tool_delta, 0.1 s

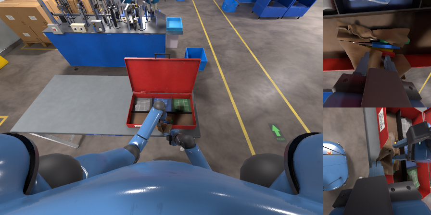R 33 750 244, -47 76 44, -4 -52 86, 2. L -13 797 368, 0 100 0, 96 0 -27, 46. Base. Head 0 58. Camera 1671, 0 85 53, 100 0 0

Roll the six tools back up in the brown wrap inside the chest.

R500500500500500500498 L500500504 B500500500
